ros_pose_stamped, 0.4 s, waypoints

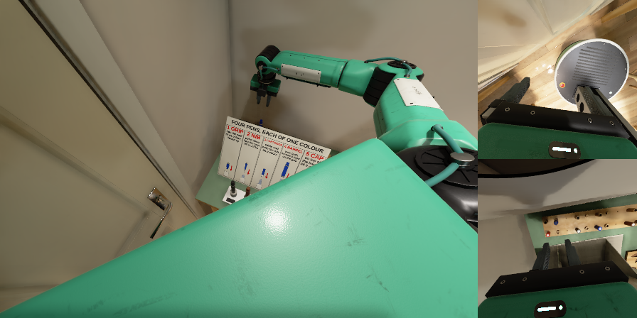R 646 -408 1049, 4 -6 -100, -75 -66 1, 31. L 130 289 706, 0 0 -100, 0 -100 0, 110. Base. Head -26 60. Camera 113 -30 1673, 45 -22 -87, -43 -90 0
right_pose: {position: {x: 0.6464, y: -0.4076, z: 1.0493}, orientation: {x: 0.911, y: -0.410, z: 0.031, w: 0.017}}
right_gripper: {position: 0.0312}
left_pose: {position: {x: 0.1304, y: 0.2889, z: 0.7061}, orientation: {x: -1.000, y: 0.000, z: -0.001, w: 0.000}}
left_gripper: {position: 0.1100}
base: {forward: 0.0000, left: 0.0000, turn_left: 0.000}
head: {pan: -0.450, tilt: 1.050}

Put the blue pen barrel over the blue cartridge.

right_pose: {position: {x: 0.6636, y: -0.4239, z: 0.9018}, orientation: {x: 0.914, y: -0.404, z: 0.035, w: 0.016}}
left_pose: {position: {x: 0.1303, y: 0.2891, z: 0.7060}, orientation: {x: -1.000, y: 0.000, z: -0.001, w: 0.000}}
base: {forward: -0.0002, left: 0.0000, turn_left: 0.000}
